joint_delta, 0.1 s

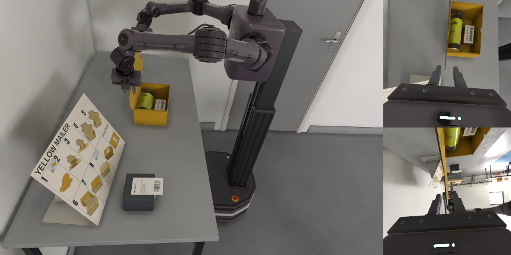R joints 85 54 -88 83 -40 52 53, 573 -114 317, 0 93 -37, -100 1 1, 29. L joints 118 43 -127 83 -56 41 -134, 571 209 256, 0 -42 -91, -100 0 0, 30. Torso joints 776. Base. Camera 382 1131 855, -8 -76 -64, -99 2 11

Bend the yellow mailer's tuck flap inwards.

R484485508505513479509500 B500500500
